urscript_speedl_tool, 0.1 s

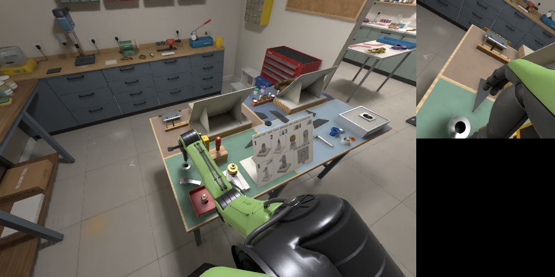R -127 643 522, -5 100 -2, -29 0 96, 77, tips 15 1 124, 24 93 126, 6 93 125, -10 41 66. Base. Head -33 46. Camera 805, 0 72 70, 100 0 0

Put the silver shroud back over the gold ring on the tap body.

speedl(in_tool([-0.001, 0.008, 0.213, 0.00, -0.14, -0.29]), a=5)
rq_move(49)
set_thumb([0.000, 0.000, 0.000])
set_index([0.000, 0.000, 0.000])
set_middle([0.000, 0.000, 0.000])
set_ring([0.000, 0.000, 0.000])
set_base([0.000, 0.000, 0.00])
set_head([0.00, 0.00])
